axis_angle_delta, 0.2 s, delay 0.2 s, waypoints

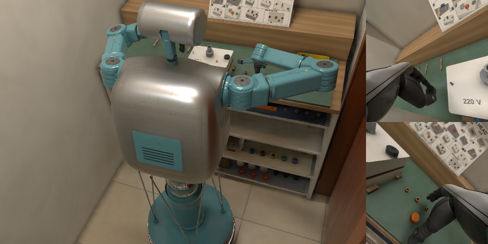R 494 -238 881, 0 0 -100, 100 0 0, 96, tips 15 -12 123, 21 102 125, 4 106 125. L 512 141 961, 0 0 -100, -84 -54 0, 12, tips 15 -28 124, 15 -65 125, 7 -45 63. Base. Camera -765 -413 1984, 60 29 -74, 32 -94 -10

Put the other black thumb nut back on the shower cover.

right position: 0.0 0.0 0.0; rotation: 0.28 0.05 -0.96 0.2; thumb: 0.0 0.0 0.0; index: 0.0 0.3 -0.1; middle: 0.0 0.0 0.0
left position: 2.0 -3.8 0.6; rotation: 0.02 0.01 1.00 13.9; gripper: 0.0; thumb: 0.1 -1.3 -0.3; index: 0.2 1.3 -0.3; middle: 0.0 0.1 0.1
